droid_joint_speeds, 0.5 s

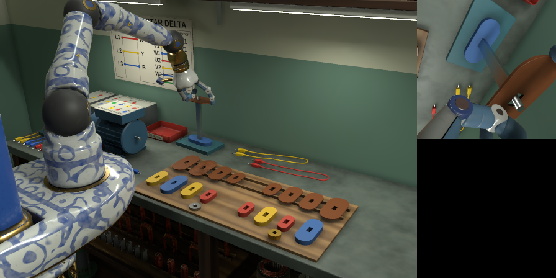R joints -45 52 -53 87 50 45 -18, 654 99 178, 32 -4 -95, 94 -6 32, 102, tips 0 27 99, 70 38 144, -61 35 146. Torso joints 588. Base. Camera -528 -857 693, 73 55 -39, 59 -81 -3

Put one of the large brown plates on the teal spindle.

[0.06, 0.19, 0.14, 0.03, 0.19, -0.21, -0.12, 0.39, 0.000, 0.000, 0.000, 0.000, 0.000, 0.000, 0.000, 0.000, 0.000, 0.000, 0.000, 0.000, 0.000]
